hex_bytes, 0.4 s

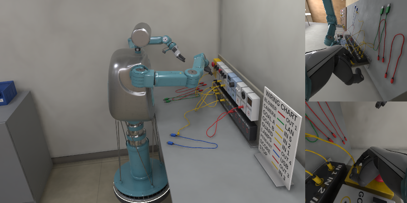R 370 741 1902, 63 77 6, -10 0 100, 2, tips 19 34 106, 18 58 107, 7 45 62. L 194 691 2103, 67 74 6, -8 0 100, 11, tips 18 -28 106, 17 -66 108, 7 -43 74. Base. Camera 921, -4 44 90, 100 9 0

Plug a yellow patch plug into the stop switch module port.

7A97F8840800800800FEA800800800800800800800800800800800800800800800E1D800800800800800800800800800800800800
